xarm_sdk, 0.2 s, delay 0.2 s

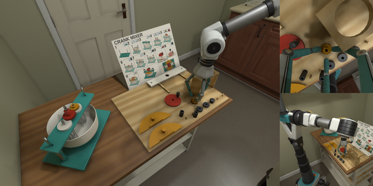R 222 -468 53, 0 0 -100, -99 13 0, 33, tips 0 -23 199, 20 11 200, -19 11 200. Base. Camera 216 132 616, 35 -62 -70, -89 -45 -5
arm.set_servo_cartesian([222.2, -468.1, 53.2, 179.9, 0.0, -97.3])
arm.set_gripper_position(159)
arm.move_thumb(0.0, -23.1, 199.1)
arm.move_index(19.5, 11.4, 199.7)
arm.move_middle(-19.3, 11.4, 199.8)
base.move(0.0, 0.0, 0.0)

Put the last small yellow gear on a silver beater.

arm.set_servo_cartesian([223.1, -468.3, 34.2, 180.0, 0.0, -97.3])
arm.set_gripper_position(143)
arm.move_thumb(0.0, -21.1, 200.1)
arm.move_index(16.6, 9.4, 199.7)
arm.move_middle(-16.3, 9.4, 199.8)
base.move(-0.2, 0.0, 0.0)
